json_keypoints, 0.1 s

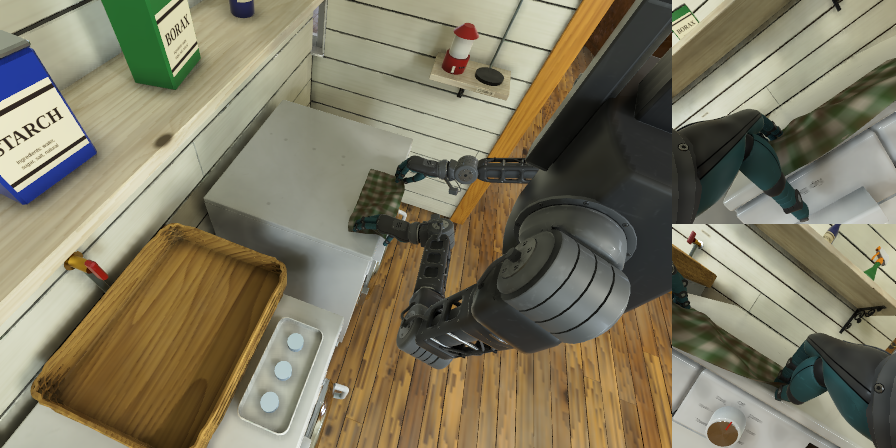R 382 -301 21, 49 12 -86, 84 19 51, 0, tips 13 36 126, 22 51 126, 4 51 126, -13 47 121. L 355 -68 -14, 46 10 -88, -86 -20 -47, 96, tips 15 12 123, 21 -105 124, 4 -106 125, -13 -107 122. Base. Camera 188 552 860, 26 -53 -80, -83 -54 9
{"right": {"points": [322.8, -315.6, 124.3, 373.5, -302.7, 15.8, 390.3, -298.9, 26.0], "thumb": [13.0, 36.5, 125.7], "index": [21.5, 51.3, 125.9], "middle": [4.1, 51.0, 126.2], "ring": [-12.6, 47.2, 120.7]}, "left": {"points": [299.1, -79.8, 91.9, 305.1, -79.8, -41.2, 404.4, -56.1, 13.7], "thumb": [15.1, 11.8, 123.1], "index": [21.1, -105.4, 124.3], "middle": [4.3, -106.1, 125.5], "ring": [-12.6, -106.7, 121.6]}, "base": [0.0, 0.0, 0.000]}

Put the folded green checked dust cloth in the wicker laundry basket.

{"right": {"points": [322.7, -315.4, 124.2, 373.3, -302.6, 15.7, 390.1, -298.7, 25.8], "thumb": [16.1, 56.8, 118.6], "index": [19.8, 38.2, 120.5], "middle": [4.3, 44.6, 123.4], "ring": [-12.4, 46.3, 120.2]}, "left": {"points": [297.7, -78.6, 95.3, 307.5, -76.9, -34.9, 396.3, -55.9, 12.8], "thumb": [15.1, 3.1, 124.0], "index": [21.2, -94.4, 125.5], "middle": [4.4, -100.1, 125.4], "ring": [-12.6, -94.1, 121.7]}, "base": [0.1, 0.0, 0.000]}
